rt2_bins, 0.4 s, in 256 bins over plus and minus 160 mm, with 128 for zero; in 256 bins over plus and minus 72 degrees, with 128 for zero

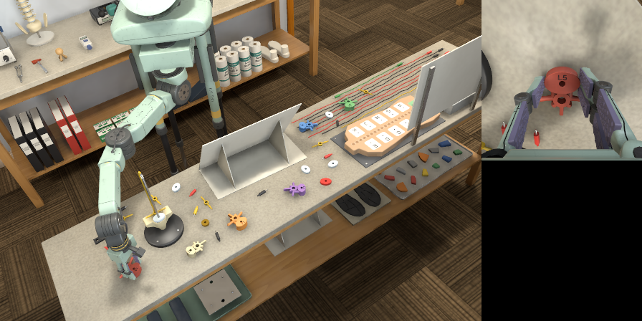R 906 -145 797, 0 0 -100, 92 -39 0, 49. Base. Camera 1672 338 2039, -70 -5 -71, 4 99 -11

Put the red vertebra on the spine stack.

0 126 129 152 128 128 126 159 128 128 128
